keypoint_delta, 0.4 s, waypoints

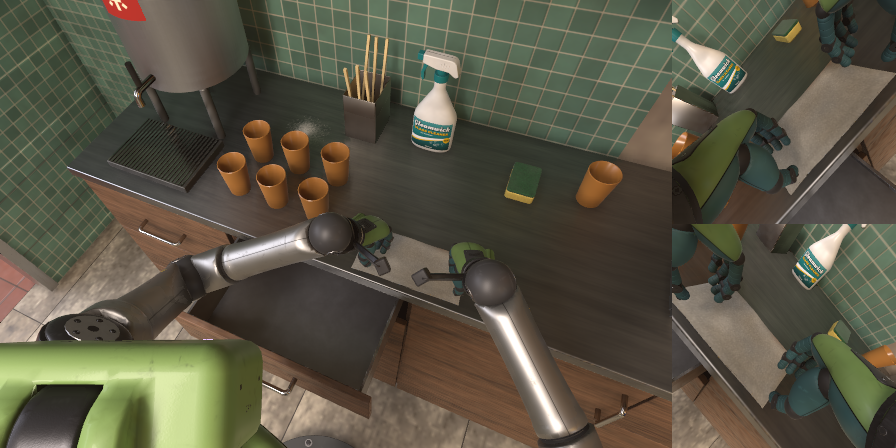R 190 817 412, 1 100 1, 9 -1 100, 34, tips 15 22 124, 21 71 125, 4 71 125, -12 71 122, -28 73 109. L 29 831 483, 0 100 0, -67 0 -75, 31, tips 15 -25 124, 21 -70 126, 4 -71 125, -12 -71 121, -28 -73 109. Camera 1771, -5 82 56, 100 7 0

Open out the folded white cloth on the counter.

R492506504500500504499500496t500500500i500499500m500499500r500500500l500500500 L494500502495500498505500502t500502500i500501499m500499500r500500500l500499500
